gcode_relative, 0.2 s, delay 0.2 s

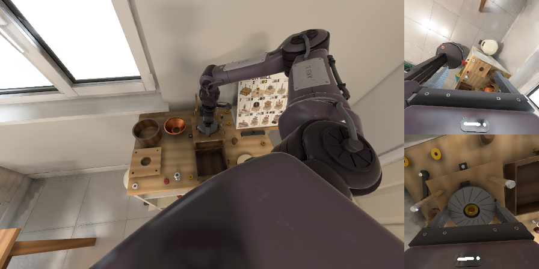R 463 -372 99, 0 1 -100, -75 66 1, 102. L 442 219 523, 0 0 -100, 98 -17 0, 110. Base. Head -39 56. Camera 110 -46 718, 43 -35 -83, -63 -78 0

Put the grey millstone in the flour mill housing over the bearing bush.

T1 G91 G1 X0.4 Y-0.2 Z4.7 A0.0 B0.0 C0.0 S90.5
T2 G91 G1 X0.4 Y-0.3 Z-0.1
